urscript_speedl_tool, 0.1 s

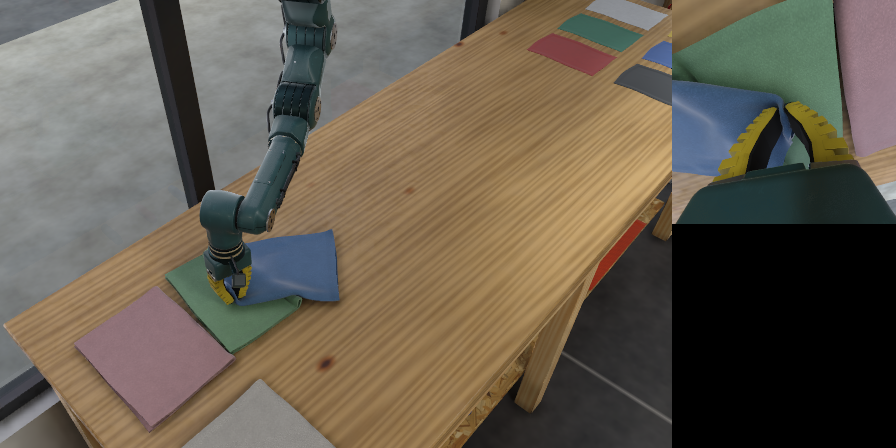R -222 1000 815, -4 100 -3, -79 -5 -61, 3. Base. Camera 1026, -1 70 72, 100 1 0

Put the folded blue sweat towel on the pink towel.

speedl(in_tool([0.001, 0.002, -0.005, 0.07, 0.01, 0.00]), a=5)
rq_move(183)
set_base([0.000, 0.000, 0.00])
